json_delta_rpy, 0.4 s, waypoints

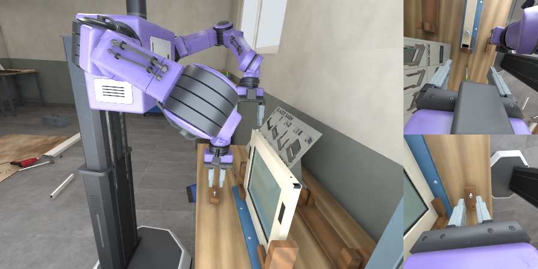R 346 -81 83, 0 0 -100, -99 -15 0, 26. L 435 30 283, 4 -26 -97, -99 -15 0, 85. Base. Camera 353 -678 496, -11 92 -37, 99 13 5

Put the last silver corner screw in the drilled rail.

{"right": {"position": {"x": -0.3, "y": -1.9, "z": -34.0}}, "left": {"position": {"x": 0.1, "y": -0.1, "z": 0.0}}, "base": {"forward": -0.1, "left": 0.0, "turn_left": 0.0}}
